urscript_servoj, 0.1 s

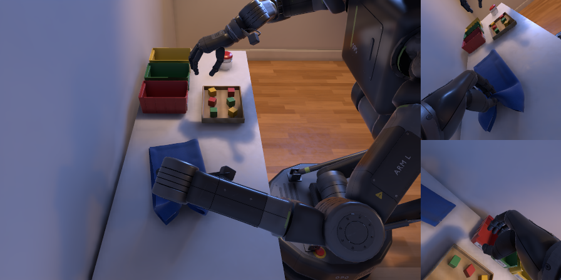R joints 57 49 -55 130 25 -79 58, 504 -156 174, 25 4 -97, 96 15 25, 34, tips 15 22 124, 21 71 125, 4 71 125, -13 72 122, -28 74 109. L joints 54 39 -34 77 83 -82 -62, 553 245 67, 0 0 -100, -19 98 0, 5, tips 15 -37 125, 22 -57 126, 4 -56 126, -13 -49 121, -28 -51 109. Torso joints 167. Camera 489 680 689, 0 -71 -70, -100 0 1
servoj([1.0023, 0.8578, -0.9601, 2.2708, 0.4298, -1.3773, 1.0185]) # right
rq_move(165) # right
set_thumb([0.015, 0.022, 0.124]) # right
set_index([0.021, 0.071, 0.125]) # right
set_middle([0.004, 0.071, 0.125]) # right
set_ring([-0.013, 0.072, 0.122]) # right
set_little([-0.028, 0.074, 0.109]) # right
servoj([0.9390, 0.6815, -0.5997, 1.3363, 1.4573, -1.4281, -1.0903]) # left
rq_move(242) # left
set_thumb([0.015, -0.037, 0.125]) # left
set_index([0.022, -0.057, 0.126]) # left
set_middle([0.004, -0.056, 0.126]) # left
set_ring([-0.013, -0.049, 0.121]) # left
set_little([-0.028, -0.051, 0.109]) # left
set_torso([0.167])

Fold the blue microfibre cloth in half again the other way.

servoj([1.0043, 0.8577, -0.9589, 2.2724, 0.4320, -1.3796, 1.0179]) # right
rq_move(164) # right
servoj([1.0084, 0.6337, -0.6374, 1.3791, 1.4351, -1.4466, -0.9747]) # left
rq_move(255) # left
set_thumb([0.017, -0.055, 0.119]) # left
set_index([0.021, -0.046, 0.122]) # left
set_middle([0.005, -0.050, 0.123]) # left
set_ring([-0.013, -0.048, 0.122]) # left
set_little([-0.028, -0.050, 0.109]) # left
